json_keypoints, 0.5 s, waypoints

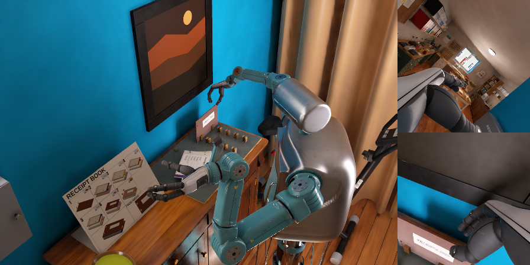R 424 -684 188, 23 39 -89, 89 -46 3, 31, tips 15 24 125, 21 70 125, 4 70 125. L 465 408 611, 99 -11 0, -11 -99 0, 96, tips 15 12 123, 21 -106 124, 4 -106 125. Base. Camera 229 1176 1339, 12 -80 -59, -99 -13 -3
{"right": {"points": [395.7, -730.8, 294.8, 400.9, -672.2, 187.1, 446.4, -695.8, 188.6], "thumb": [15.2, 23.5, 124.5], "index": [21.2, 69.6, 125.1], "middle": [4.1, 69.8, 125.2]}, "left": {"points": [345.8, 421.3, 611.0, 458.3, 349.9, 611.2, 471.6, 465.2, 611.0], "thumb": [15.1, 12.0, 123.1], "index": [21.2, -105.6, 124.2], "middle": [4.1, -106.2, 125.3]}, "base": [0.0, 0.0, 0.000]}

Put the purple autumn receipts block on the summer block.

{"right": {"points": [398.6, -694.3, 309.0, 399.2, -647.0, 196.6, 440.3, -661.5, 199.1], "thumb": [15.3, 26.2, 124.5], "index": [21.2, 68.0, 125.1], "middle": [4.1, 67.2, 125.2]}, "left": {"points": [346.0, 422.2, 610.4, 458.5, 350.7, 610.7, 471.9, 465.9, 610.7]}, "base": [0.0, -0.6, -0.001]}
